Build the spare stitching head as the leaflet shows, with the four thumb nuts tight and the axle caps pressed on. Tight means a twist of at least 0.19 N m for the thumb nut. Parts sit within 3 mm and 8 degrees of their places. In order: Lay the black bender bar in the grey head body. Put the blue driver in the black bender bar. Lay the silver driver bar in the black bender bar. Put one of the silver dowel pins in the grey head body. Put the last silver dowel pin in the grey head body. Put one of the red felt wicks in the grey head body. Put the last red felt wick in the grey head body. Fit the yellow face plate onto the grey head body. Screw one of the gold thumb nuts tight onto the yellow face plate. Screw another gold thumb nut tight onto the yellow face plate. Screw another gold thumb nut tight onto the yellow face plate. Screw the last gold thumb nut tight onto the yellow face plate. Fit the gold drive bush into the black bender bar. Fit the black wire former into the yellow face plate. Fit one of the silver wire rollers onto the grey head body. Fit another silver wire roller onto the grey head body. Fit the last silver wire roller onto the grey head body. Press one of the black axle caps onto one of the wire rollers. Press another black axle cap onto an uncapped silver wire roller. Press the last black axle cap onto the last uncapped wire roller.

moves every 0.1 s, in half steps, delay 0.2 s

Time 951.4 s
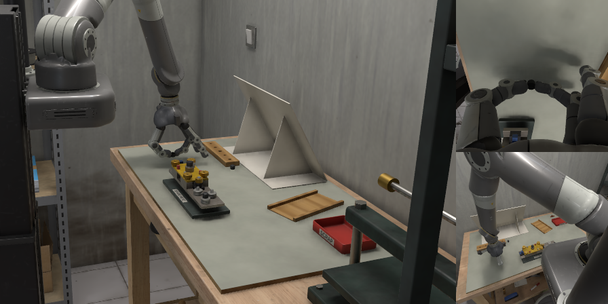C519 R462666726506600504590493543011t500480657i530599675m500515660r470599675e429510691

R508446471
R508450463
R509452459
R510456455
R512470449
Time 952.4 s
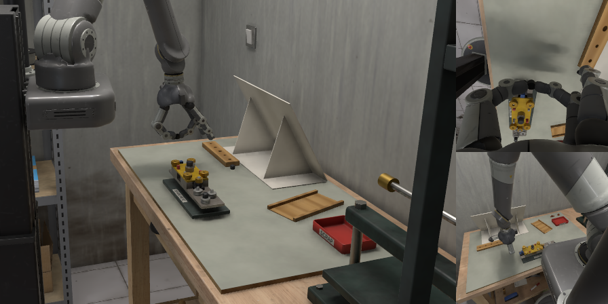C519 R468645703506600504590493543011t500480657i530599675m500515660r470599675e431489672

R518502435
R519500436
R518500438
R517500440
R518500438
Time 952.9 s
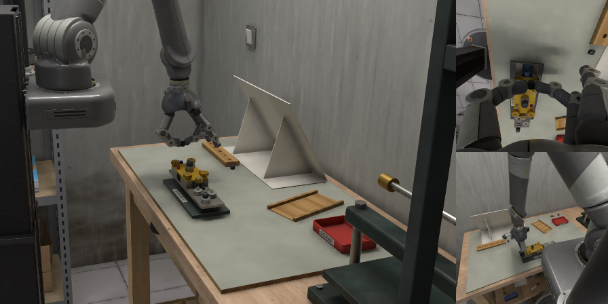C519 R473645684505600504590494543011t500480657i530599675m500515660r470599675e441485662

R517498437
R515498438
R517500440
R517502440
R517502440
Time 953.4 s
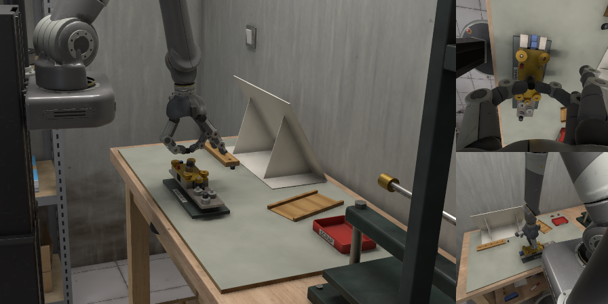C519 R478645667505600504590494543011t500480657i530599675m500515660r470599675e450482651

R518500438
R518500438
R518500438
R517502437
R515510443
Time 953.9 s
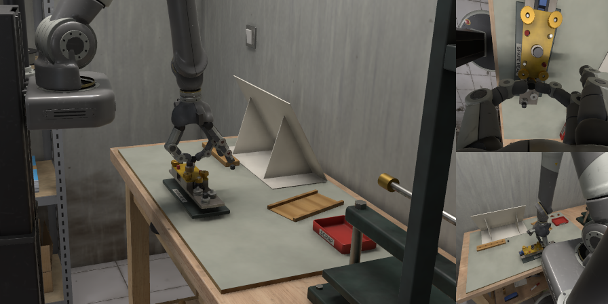C519 R483645651505600504590494544011t500480657i530599675m500515660r470599675e456481641

R514522450
R510536467
R504544488
R500538500
R499524502
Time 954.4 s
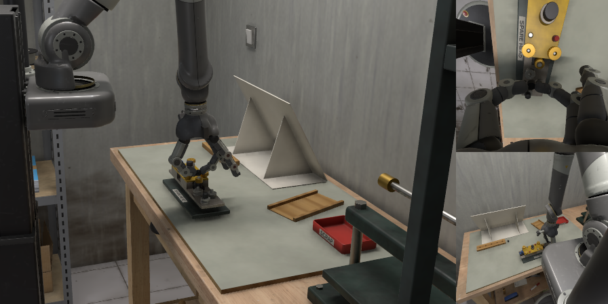C519 R486651638505600504590494543011t500480657i530599675m500515660r470599675e465485631

hold
R498502499
R500500500
hold
hold
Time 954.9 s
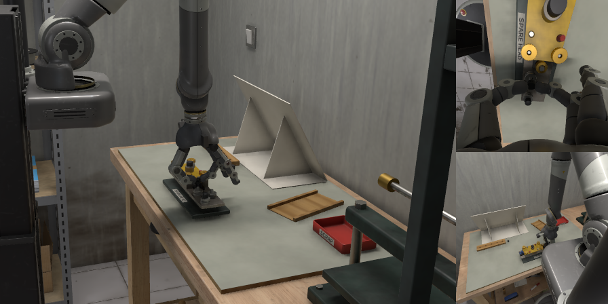C519 R486656639505600504590494543011t500480657i530599675m500515660r470599675e471490633

hold
R498502499
R500504497
R500506497
R500506497
R500506500
R500504500
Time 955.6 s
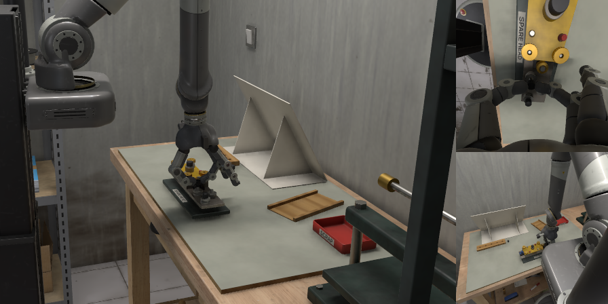C519 R486657638505600504590494543011t500480657i530599675m500515660r470599675e471491633

R500504500
hold
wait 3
R500502500
hold
R500502500
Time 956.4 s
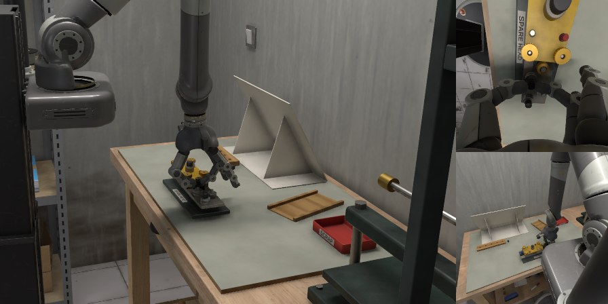C519 R486658638505600504590494543011t500480657i530599675m500515660r470599675e473492634

R500504500
hold
R500502500m500493497r500501499
R500502500t500504499
R500502500r500500499
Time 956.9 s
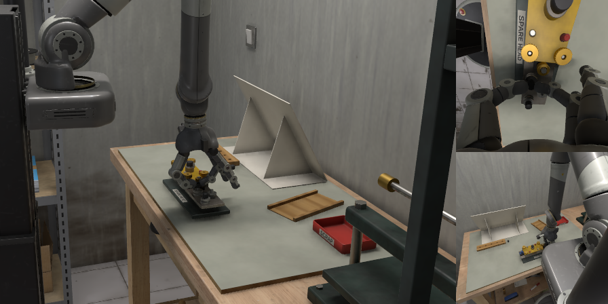C519 R486659638505600504590494543008t500482657i530599675m500513659r470599675e473493634

R500504500m500493497r500498501
R500504500r500496501
hold
R500502500r500497501
hold
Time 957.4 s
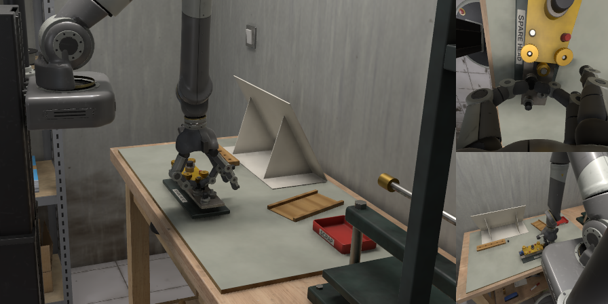C519 R486660638505600504590494543008t500482657i530599675m500513660r470596675e474493634

R500502500
R498504499m500494497
hold
Rt500503499
R500504500
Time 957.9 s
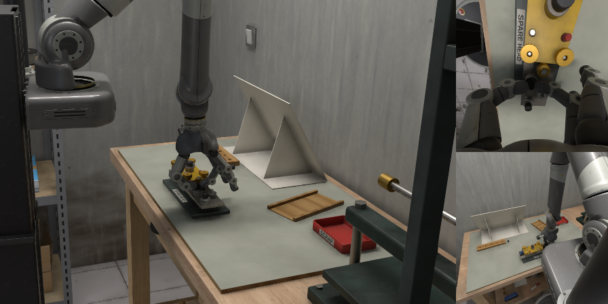C519 R486660638505600504590494543008t500482657i530599675m500513660r470595676e474494634

R500506500
R500500500
hold
hold
hold
hold
